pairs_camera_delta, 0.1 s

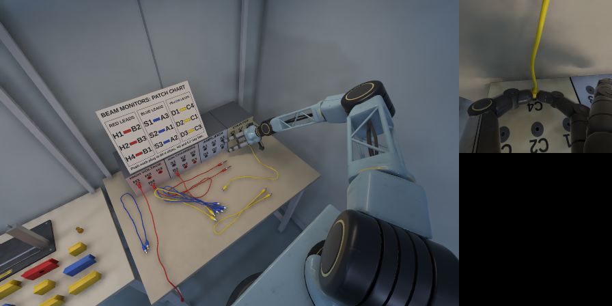R 78 -83 1288, -48 18 86, -78 36 -51, 5, tips 0 -17 159, 30 120 161, 0 12 162, -30 127 155. Camera 952, 0 -67 -75

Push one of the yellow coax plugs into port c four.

position x=-1 y=+0 z=-1 rotation rx=-0.4 ry=+0.4 rz=+1.0 grip=-5 thumb thumb_x=+0 thumb_y=-1 thumb_z=+0 index index_x=+0 index_y=+1 index_z=+0 middle middle_x=+0 middle_y=-1 middle_z=+0 ring ring_x=+0 ring_y=+0 ring_z=-1
